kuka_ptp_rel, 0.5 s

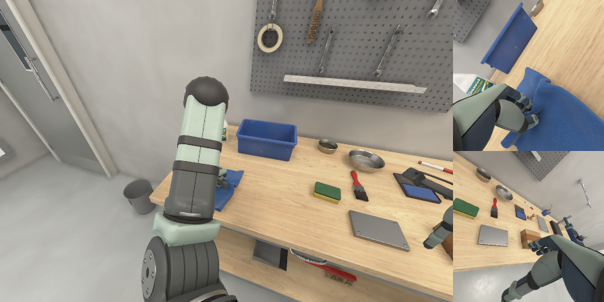R joints 140 -7 67 73 69 -20 -9, 529 55 266, 0 0 -100, 100 0 0, 81, tips 13 -10 103, 18 89 104, 3 90 105, -11 90 102. L joints 149 35 -65 122 -33 20 -29, 294 557 12, 0 1 -100, -80 -60 -1, 3, tips 12 -29 103, 17 -43 105, 3 -45 104, -11 -44 102. Torso joints 736. Camera 90 79 583, 35 72 -60, 90 -43 0

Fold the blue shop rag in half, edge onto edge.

R: PTP_REL {A1 0.13, A2 0.62, A3 0.23, A4 0.86, A5 0.01, A6 0.30, A7 0.27}
L: PTP_REL {A1 5.62, A2 -9.19, A3 -5.85, A4 2.71, A5 -1.33, A6 -7.52, A7 2.33}
L: GRIP(0.0)
L: SET_thumb({thumb_x 0.0, thumb_y -2.3, thumb_z -0.3})
L: SET_index({index_x -0.5, index_y 1.5, index_z -0.9})
L: SET_middle({middle_x -0.1, middle_y 2.0, middle_z -0.6})
L: SET_ring({ring_x -0.1, ring_y 1.5, ring_z 0.1})
